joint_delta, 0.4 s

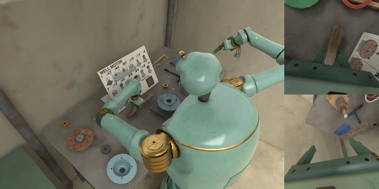R joints 77 125 -58 118 -108 70 -172, 342 -609 299, 55 -27 -79, 44 90 0, 110. L joints 86 11 -91 80 108 -101 20, 509 11 30, 0 0 -100, 99 16 0, 41. Torso joints 276. Base. Camera -131 476 952, 55 -45 -70, -65 -76 -1

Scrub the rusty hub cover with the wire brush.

L504500501502505497502460 B500500500
